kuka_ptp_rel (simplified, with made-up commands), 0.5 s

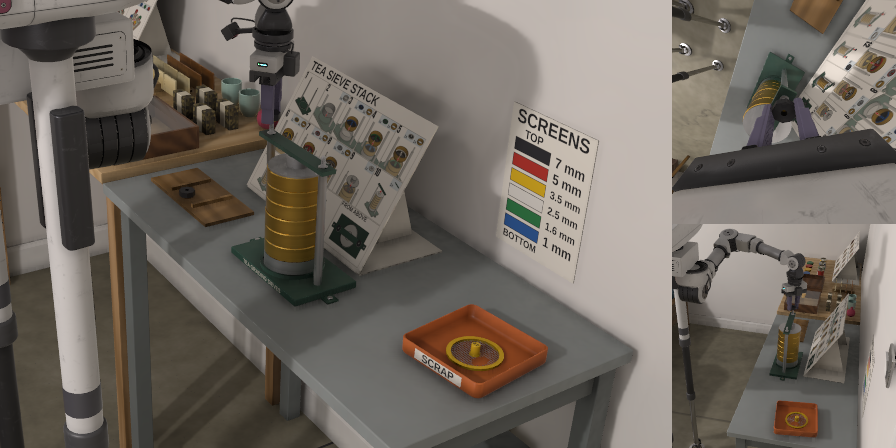R joints -84 109 89 111 72 85 -156, 647 201 275, 0 0 -100, 78 63 0, 29. Torso joints 684. Base. Camera -330 -1236 959, 55 70 -46, 80 -60 5

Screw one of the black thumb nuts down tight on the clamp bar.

PTP_REL {A1 0.20, A2 -0.70, A3 1.25, A4 0.40, A5 1.10, A6 -0.99, A7 -0.56}
GRIP(18.2)
